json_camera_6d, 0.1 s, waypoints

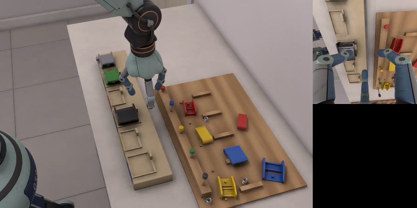R -27 -28 966, 3 69 73, 96 18 -21, 66, tips 0 -40 146, 36 21 146, -35 21 146. Base. Camera 794, 0 -69 -73
{"arm": {"position": [-0.027, -0.028, 0.966], "rotation": [0.278, -0.706, 0.652, 0.960, 0.180, -0.215], "gripper": 0.066, "thumb": [0.000, -0.040, 0.146], "index": [0.036, 0.021, 0.146], "middle": [-0.035, 0.021, 0.146]}, "base": [0.000, 0.000, 0.000]}

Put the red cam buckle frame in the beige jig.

{"arm": {"position": [-0.005, -0.033, 0.971], "rotation": [-0.101, -0.740, 0.665, 0.995, -0.075, 0.067], "gripper": 0.066, "thumb": [0.000, -0.040, 0.146], "index": [0.036, 0.021, 0.146], "middle": [-0.036, 0.021, 0.146]}, "base": [0.000, 0.000, 0.000]}
